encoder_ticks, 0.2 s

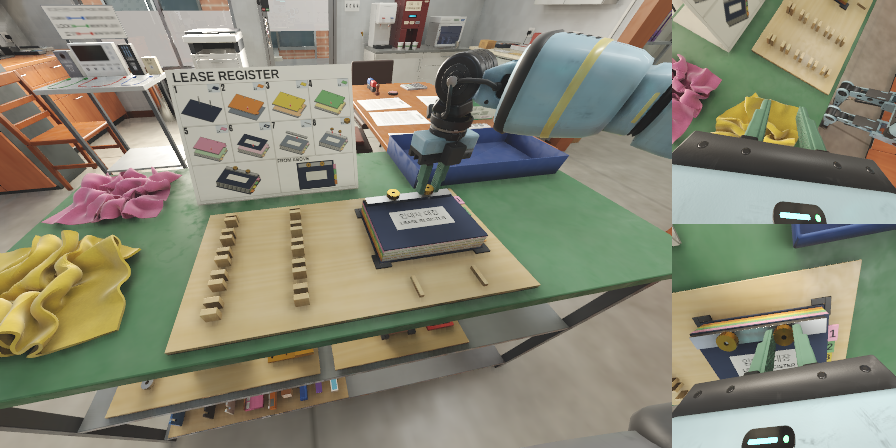R joints 144 35 -108 74 -73 89 28, 624 -261 77, 0 0 -100, 14 -99 0, 25. L joints 113 74 -40 95 119 -101 -37, 477 397 222, 21 -57 -79, -93 -36 1, 36. Torso joints 281. Base. Head -7 44. Camera 233 -9 365, 71 -8 -70, -11 -99 0
3690,2448,823,2891,1219,3057,2370,25,3328,2894,1596,3130,3396,900,1627,36,281,0,0,2048,1974,2550

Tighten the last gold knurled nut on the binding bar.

3702,2442,801,2894,1231,3048,2709,0,3327,2895,1596,3130,3397,901,1626,36,282,0,0,2048,1974,2550
